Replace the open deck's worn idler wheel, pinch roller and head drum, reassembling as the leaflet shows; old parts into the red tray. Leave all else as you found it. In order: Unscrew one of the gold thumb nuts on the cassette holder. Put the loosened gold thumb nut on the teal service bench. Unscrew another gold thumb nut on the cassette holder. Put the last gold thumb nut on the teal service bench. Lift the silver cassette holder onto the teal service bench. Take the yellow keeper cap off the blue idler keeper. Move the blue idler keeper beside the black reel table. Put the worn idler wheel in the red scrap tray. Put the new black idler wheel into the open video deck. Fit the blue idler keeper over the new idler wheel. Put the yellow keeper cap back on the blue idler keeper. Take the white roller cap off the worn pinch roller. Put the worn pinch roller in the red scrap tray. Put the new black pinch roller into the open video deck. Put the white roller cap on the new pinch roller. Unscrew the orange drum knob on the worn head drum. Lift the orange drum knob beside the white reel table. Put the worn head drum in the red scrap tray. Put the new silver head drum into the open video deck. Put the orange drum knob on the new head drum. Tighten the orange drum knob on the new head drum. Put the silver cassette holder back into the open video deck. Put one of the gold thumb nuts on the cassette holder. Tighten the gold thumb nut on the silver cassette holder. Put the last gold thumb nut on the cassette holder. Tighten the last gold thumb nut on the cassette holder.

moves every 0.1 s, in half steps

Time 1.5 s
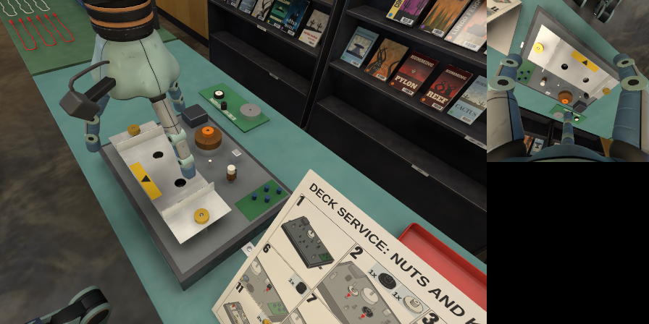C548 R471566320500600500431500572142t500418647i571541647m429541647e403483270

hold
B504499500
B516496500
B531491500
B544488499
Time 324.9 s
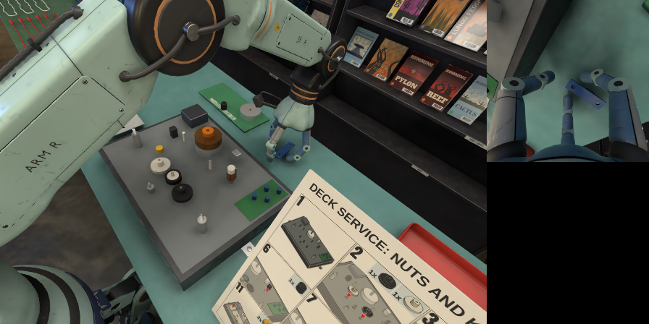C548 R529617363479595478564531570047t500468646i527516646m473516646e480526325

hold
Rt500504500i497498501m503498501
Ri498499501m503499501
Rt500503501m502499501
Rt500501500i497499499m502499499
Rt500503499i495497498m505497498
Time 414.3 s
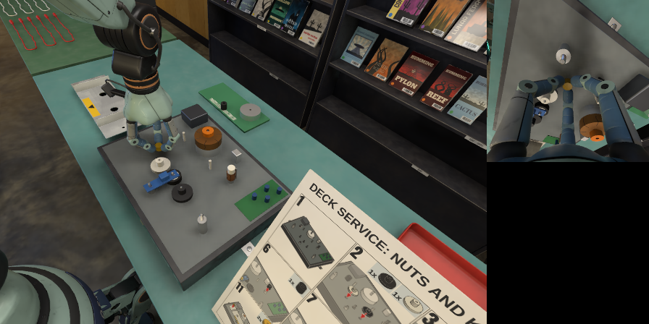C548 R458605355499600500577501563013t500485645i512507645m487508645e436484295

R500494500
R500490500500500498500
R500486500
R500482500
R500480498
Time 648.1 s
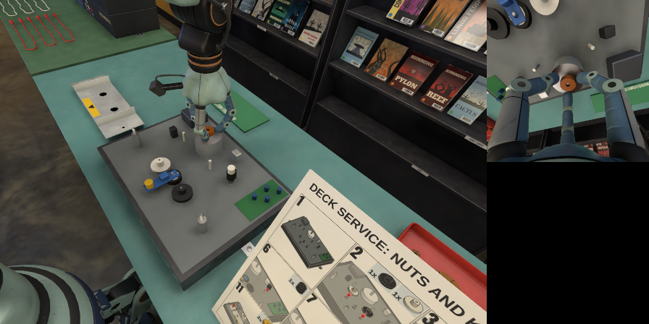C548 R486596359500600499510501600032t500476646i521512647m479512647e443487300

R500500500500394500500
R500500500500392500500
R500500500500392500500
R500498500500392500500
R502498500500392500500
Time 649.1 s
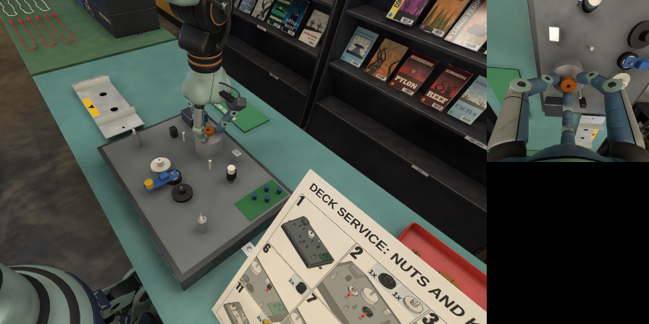C548 R486596359500600500406500466032t500476646i521512647m479512647e443487300

R500500500500430500500m501500500
R500502500500462500500t500503499i495497498m505497498
R498504498500488500500t500502500i498499500m503499500
Rt500503499i496498499m504498499
R500500500t500505498i494496497m506496497
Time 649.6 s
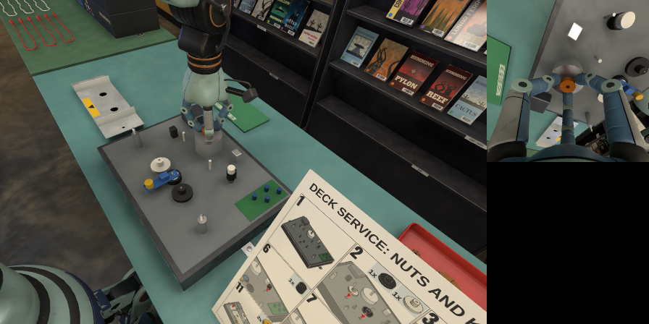C548 R486596359500600500422500437027t500478646i518511646m482511646e443487300

Rt500505498i493496497m507496497
Rt500506498i493496497m509495496
Rt500503500i496498499m506497498
hold
hold
Rt500502499
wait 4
R502502500
hold
Ri495497498
Rt500503498i494497497m508496496
Rt500504498i493496497m509495496
R500502500500504500500i493496496
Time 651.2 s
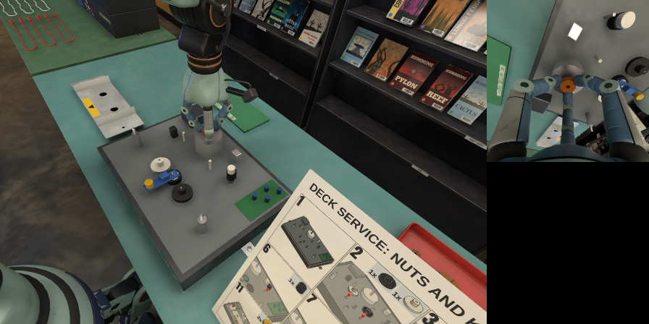C548 R486596359500600500422500438021t500482645i515509645m483510646e443487300

R500500500500526500500
R500500500500550500500
R500500500500574500500t500503499i494498498m507496497
R502500500500592498500t500502500i496499499m505496498
R502500500500600498500t500502499i495499498m505496497
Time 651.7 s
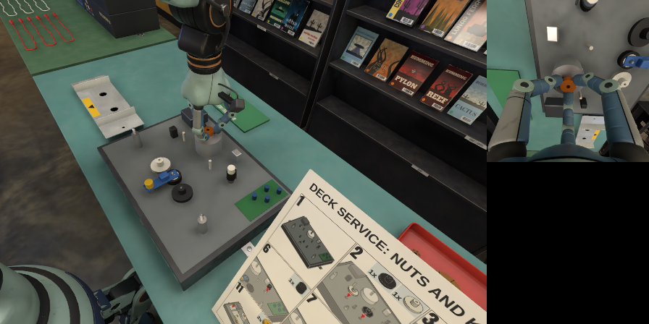C548 R486596359501600500401501487021t500482645i516509645m484511646e443487300

R500500500500600500500t500503499i493498497m506495497
R500502502500600500500t500504498i492497496m507494496
R502502502500600500500i491497496
R502500502500600500500
R502500502500600500500
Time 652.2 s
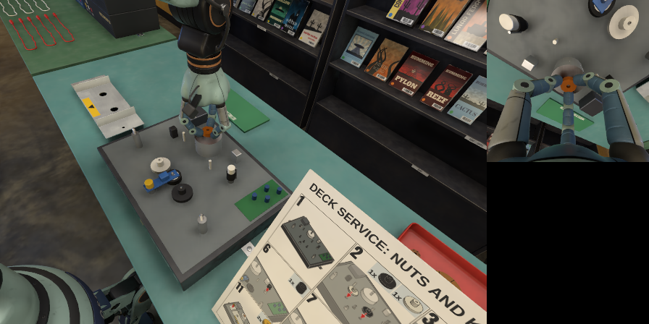C548 R486596359500600499431501573021t500482645i516509645m485510645e443487300

R502500502500600500500
R502500500500600500500
R502500500500600500500
R502500500500602500500i490498496
R502500500500600500500
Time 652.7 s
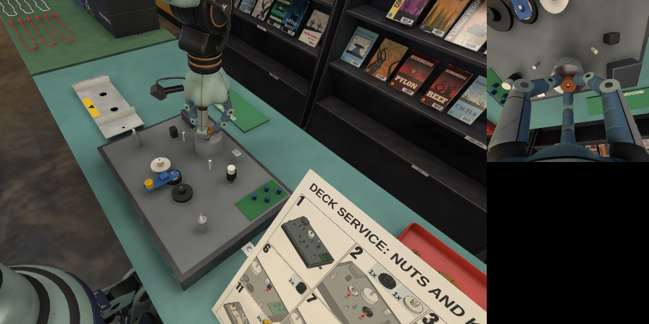C548 R486596359499600499518501598021t500481645i516508645m485509645e443487300

R502500500500602500500
R502500500500600498500
R502500500500600498500
R502500500502600500500
R504500500502600500500
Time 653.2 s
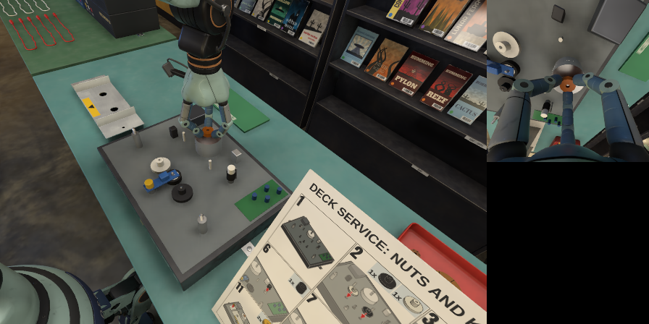C548 R486596359499600500591501542021t500481645i516508645m484509645e443487300

R502500500500600500500
R502500500500600500500
R502500500500600500500
R500500500500600500500
R500500500500602500500t500506498i492499497m506497497
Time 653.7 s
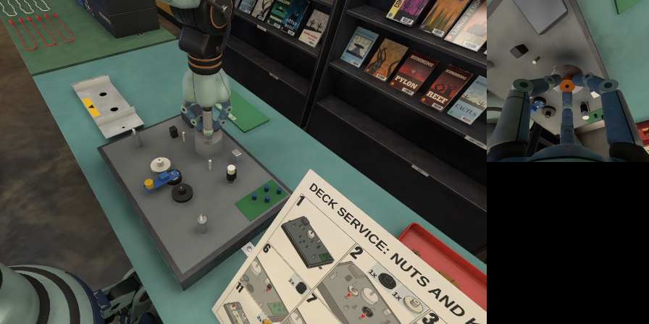C548 R486596359499600500588501452021t500480645i515508645m484508645e443487300

R500498500500602500500
R500498500500600500500
R500500500500602500500
R500500500500600500500
R500500500500596500500
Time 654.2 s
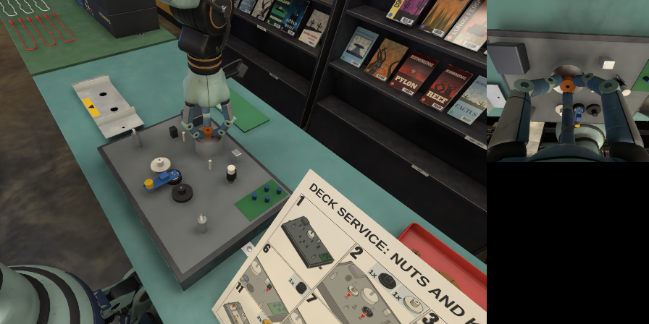C548 R486596360500600501511501401021t500481645i515509645m483509645e443487300

R500500498500582500500
R500500498500564500500m508495497
R500500498498536500500
Rt500502499i496499498m505498498
R500500500500502500500t500503498
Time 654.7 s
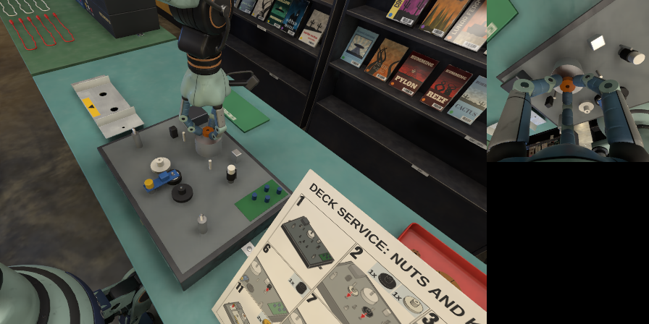C548 R486596359500600500463500407021t500481645i515509645m483509646e443487300

Rt500503499
Rt500502499i497499499m503498499
Rt500501500i499500500m501499500
Rt500499500i501501500m499500500
Rt500497500i502501500m498501500
Rt500498500
hold
Ri501501500m499501500
R500498500t500498501i502501501m499502500
R500496500500496500500i503502501m498502500
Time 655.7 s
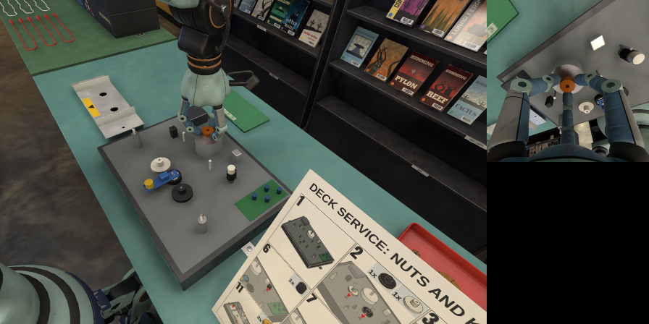C548 R486596359500600501464500407028t500478646i518511645m480511646e443487300

R500498500500472500500t500498501
R500500500500446500500i502501501m499501501
R500500500500420500500
R500500500500402500500t500499500
R502500500500392500500
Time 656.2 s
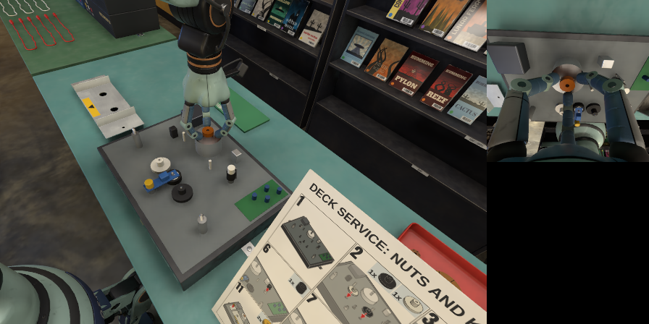C548 R486596359500600500530500404032t500476646i521512646m479512647e443487300

R502500500500392500500
R500500502500394500500
R500500502500392500500
R500500500500392500500
R500500500500394500500
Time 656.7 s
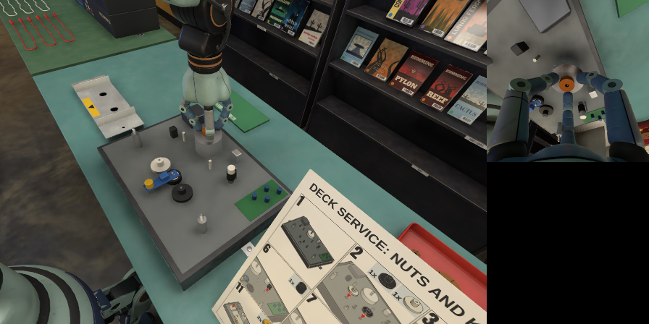C548 R486596359500600500597500475033t500476646i521512647m479512647e443487300

R500500500500394500500
R500500500500392500500
R500500500500390500500
R500500500500392500500
R500500502500394500500
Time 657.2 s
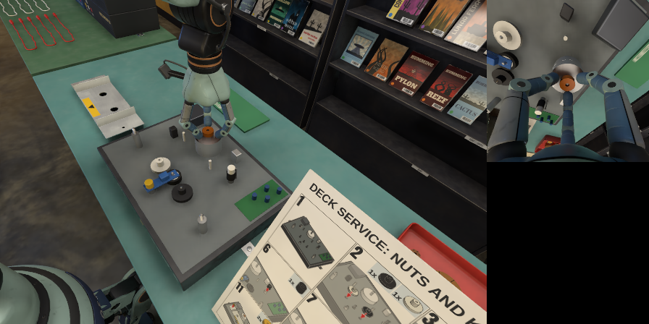C548 R486596359500600500572500569033t500476646i521512647m479512647e443487300

R500500502500394500500
R500500500498394500500
R500500498498392500500
R500500500500392500500
R500500500500392500500
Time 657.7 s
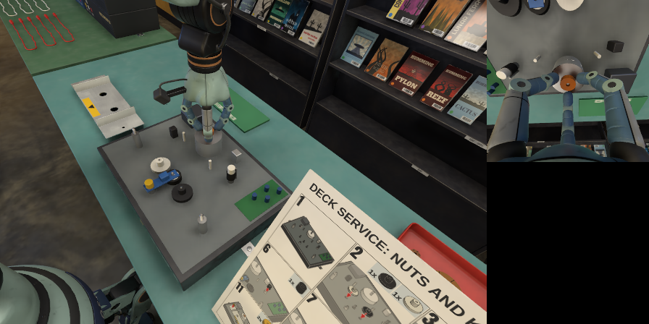C548 R486596360500600500480500598033t500476646i521512647m479512647e443487300

R500500500500392500500
R500500500500392500500
R502500500500394500500
R500498500500394500500
R500500500500392500500
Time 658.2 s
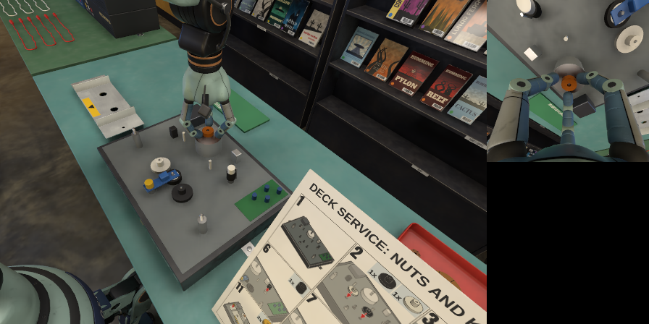C548 R486596360500600500406500535033t500476646i521512647m479512647e443487300

R500500500500392500500
R500502500500392500500
R500500500500396500500
R500500500500410498500
R500500500500430498500t500501500m501499500
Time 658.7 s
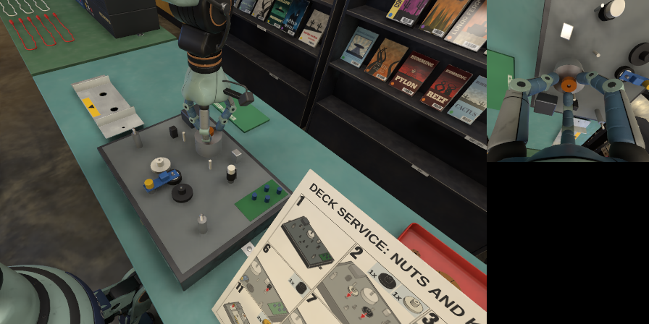C548 R486596360501600500415501447033t500476646i521512647m479512647e443487300

R498502498500460500500t500503499i495497498m505497498
Rt500503500i498499500m502498500
R500502500500498500500t500503499i496498498m504498498
Rt500505498i494496497m507496497
Rt500506498i492495497m509495496
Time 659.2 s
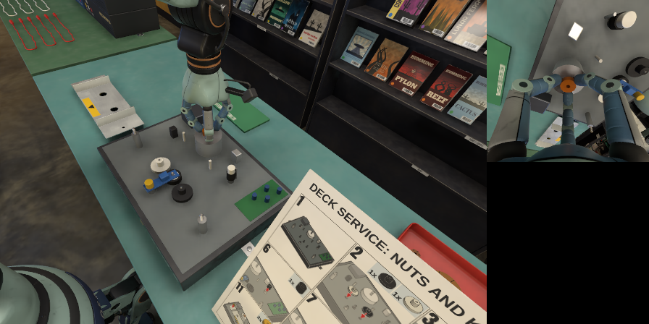C548 R486596360501600500422500437023t500481645i517510645m483510645e443487300

Rt500506498i491495497m509494496
Rm509495496
hold
Ri492495496
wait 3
R502500500500526500500
R502500500500554500500
R502500500500578500500i492496496m509494496
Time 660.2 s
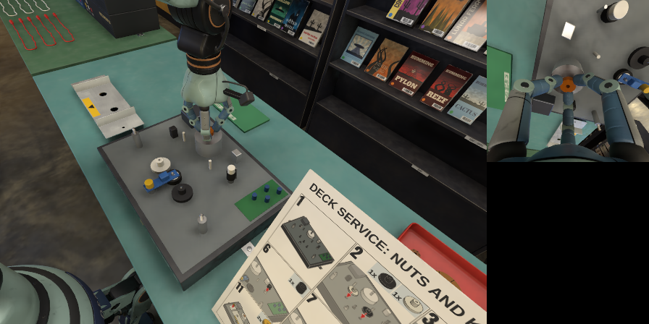C548 R486596359501600500412500453021t500482645i516509645m484510645e443487300

R502500500500592500500
R502500500500600500500
R502500500500602500500m508494496
R502500500500602500500i491496496
R502500500500602500500
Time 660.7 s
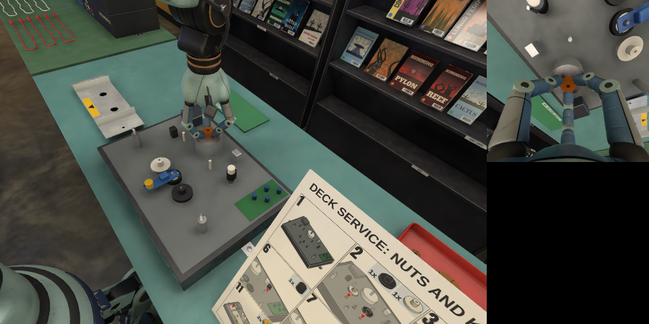C548 R486596359500600500409500541021t500482645i516509645m484510645e443487300

R502498500500600500500
R502498500500602500500
R502500500500604500500
R502500500500604500500m507494496
R502498500500604500500i490497495
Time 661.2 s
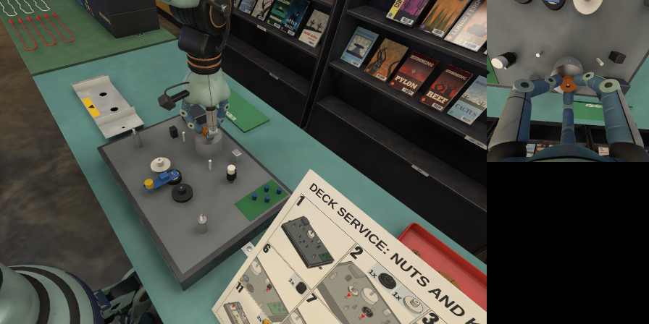C548 R486596359500600500480500598021t500482645i517508645m484510645e443487300

R502498498500602500500
R502500498500602500500
R500500500500602500500
R502498500500602500500i490498496
R502498500500602500500
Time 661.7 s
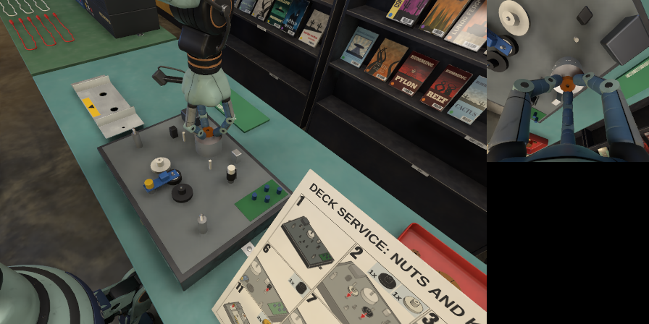C548 R486596359500600500568500573021t500481645i516508645m484509645e443487300

R500498498500600500500t500505498m507495497
R500498498500602500500
R500498500500600500500
R500498500500600500500
R500500500500600500500
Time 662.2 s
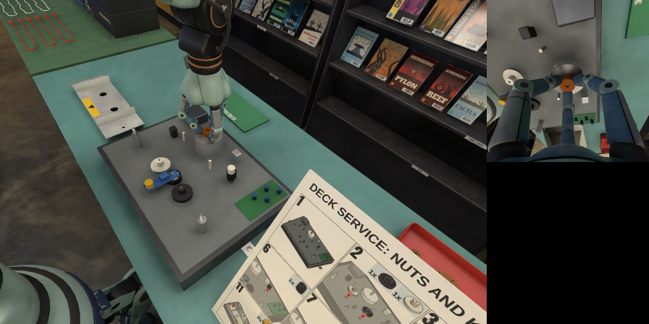C548 R486596359499600500599501487021t500481645i515509645m484509646e443487300

R502500500500600500500
R502498500500600500500
R500498500500600500500i493497497
R500498500500600500500
R500498502500602498500
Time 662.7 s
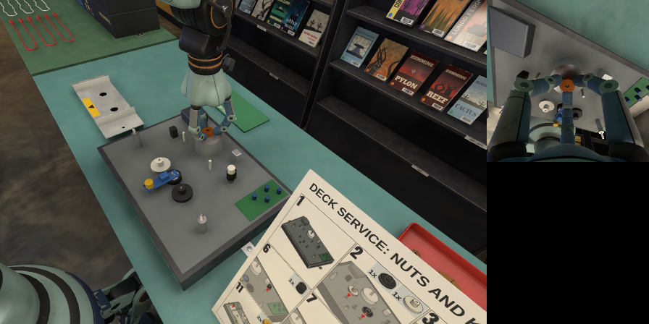C548 R486596359499600500548501412021t500481645i515509645m483509646e443487300

R502500502500600498500
R502500502500598500500
R502500502500582500500i493496497
R502500502500566500500
R502500500500536500500m508493495
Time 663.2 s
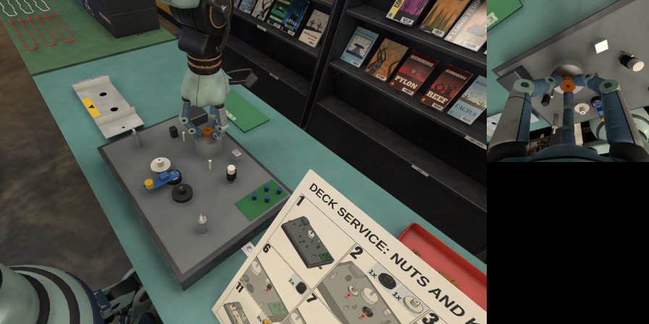C548 R486596360500600500469500405021t500482645i516508645m484511646e443487300

R502500500500512498500m507492495
Ri492498496
Ri491498496m507491496
Rt500503498i493499497m505493497
Rt500501499i498500499m502498499
